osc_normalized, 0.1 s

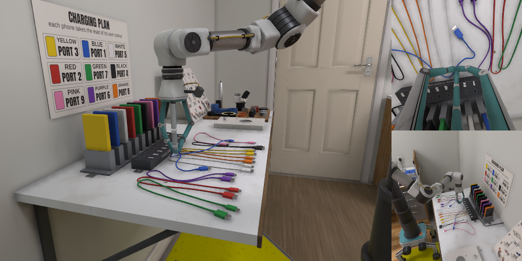R 560 -99 47, 0 0 -100, 65 76 0, 0, tips 0 -7 199, 4 1 201, -3 1 201. Base. Camera 283 562 286, 30 -92 -25, -95 -30 -2

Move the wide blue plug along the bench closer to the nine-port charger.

[0.009, -0.017, -0.027, 0.002, 0.004, -0.090, 0.69, 0.000, 0.000, 0.000, 0.000, 0.000, 0.000, 0.000, 0.000, 0.000, 0.000, 0.000, 0.000]
